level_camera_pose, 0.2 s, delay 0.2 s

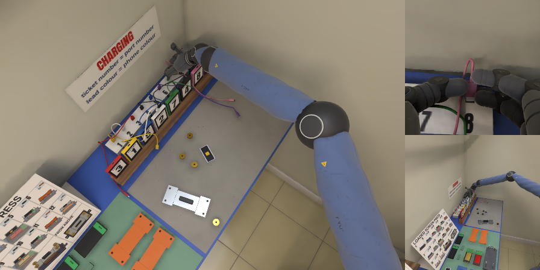R -127 1005 718, -50 78 37, 58 -2 82, 6, tips 0 -17 159, 15 8 162, -15 14 160. Base. Camera 1880, 1 94 35, 100 -1 0
R468751430450578537558498582006t500500500i500500500m500500500 B500500500

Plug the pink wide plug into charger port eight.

R469751429444578527552507585000t500505498i500495497m500497499
